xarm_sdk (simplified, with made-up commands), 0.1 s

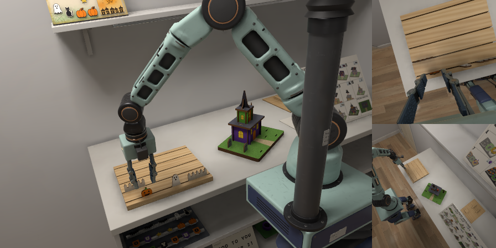R 353 390 90, 17 -1 -98, -2 -100 1, 47. Base. Camera -417 529 650, 83 -34 -44, -42 -90 -10
arm.set_servo_cartesian([352.6, 389.6, 90.1, 179.7, -10.0, -1.0])
arm.set_gripper_position(289)
base.move(0.0, 0.0, 0.0)

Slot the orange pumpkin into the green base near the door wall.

arm.set_servo_cartesian([352.8, 389.5, 87.4, 179.9, -9.9, -1.2])
base.move(0.0, -0.2, 0.0)
